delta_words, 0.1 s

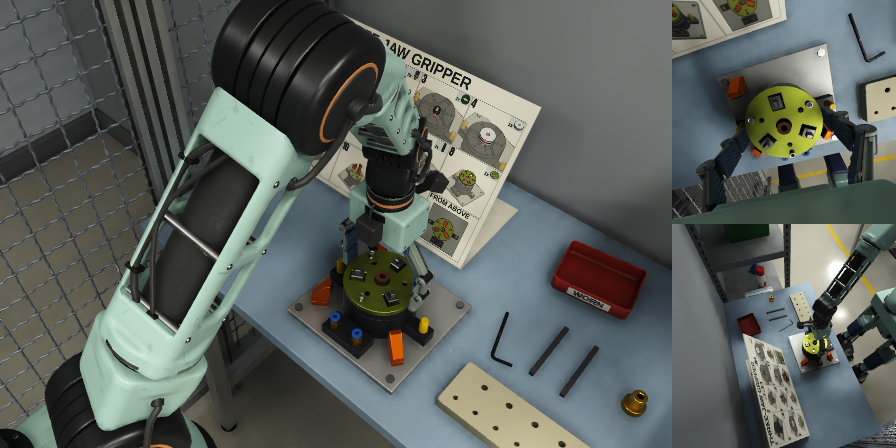R 75 779 595, 0 100 0, 73 0 -68, 118. Base. Camera 867, 0 74 67, 100 -1 0

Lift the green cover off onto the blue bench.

R left 1 up 3 tipaway 0 close 17 B500500500
